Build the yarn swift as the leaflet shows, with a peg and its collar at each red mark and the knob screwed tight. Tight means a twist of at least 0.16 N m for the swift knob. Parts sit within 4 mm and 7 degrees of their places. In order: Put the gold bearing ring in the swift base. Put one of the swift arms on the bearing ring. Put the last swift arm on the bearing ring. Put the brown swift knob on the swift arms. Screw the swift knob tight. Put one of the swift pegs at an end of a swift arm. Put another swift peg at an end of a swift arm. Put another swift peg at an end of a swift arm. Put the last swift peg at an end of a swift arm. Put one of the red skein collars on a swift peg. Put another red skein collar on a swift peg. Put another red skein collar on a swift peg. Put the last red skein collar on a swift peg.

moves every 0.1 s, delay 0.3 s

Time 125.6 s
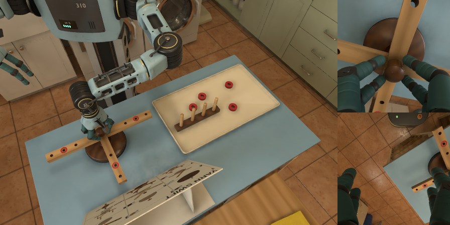C557 R369646383500600501600501492112t519434631i519566631m481566631r481434631e310624416 L438697358500600499436499424025t519521630i519479631m481479631r481521631e502632399

L500500501500426500500
L500499501500426500500e498500499
L500499501500426500500
L500499501500426500500
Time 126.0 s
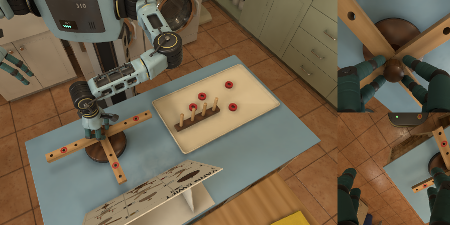C557 R369646383500600501600501492112t519434631i519566631m481566631r481434631e310624416 L438697358500600499505499400025t519521630i519479631m481479631r481521631e502632399

L500499501500426500500e498500499
L500499501500426500500
L501499501500426500500
L501500501500426500500e500499500
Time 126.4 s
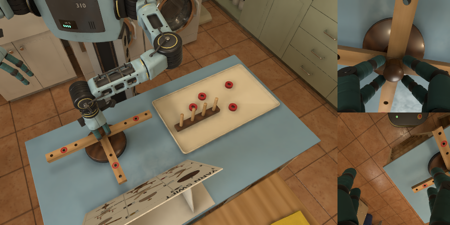C557 R369646383500600501600501492112t519434631i519566631m481566631r481434631e310624416 L438697358501600500577499436025t519521630i519479631m481479631r481521631e502632399

L501500501500426500500
L500500501499426500500
L500500501500426500500
L500500501500426501500
